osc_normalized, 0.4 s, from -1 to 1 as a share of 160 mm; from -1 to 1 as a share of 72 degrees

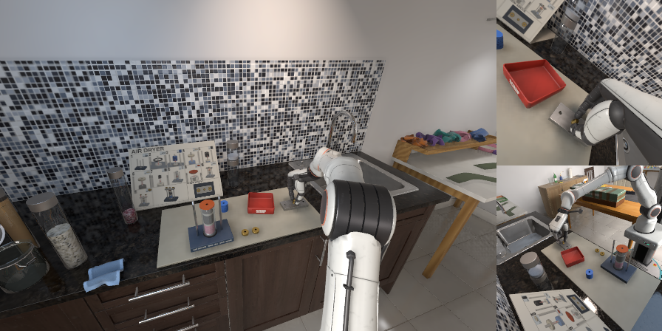R 741 -256 37, 0 0 -100, 99 11 0, 4, tips 21 49 177, 23 84 178, 9 64 89, -14 61 80, -31 59 72. Camera 31 134 618, 86 -20 -46, -23 -97 0

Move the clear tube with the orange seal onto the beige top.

[0.000, 0.000, 0.000, 0.000, 0.000, 0.000, 0.85, 0.000, -0.010, -0.002, -0.001, 0.010, -0.002, 0.001, -0.013, 0.056, 0.001, -0.015, 0.053, 0.005, -0.013, 0.053]
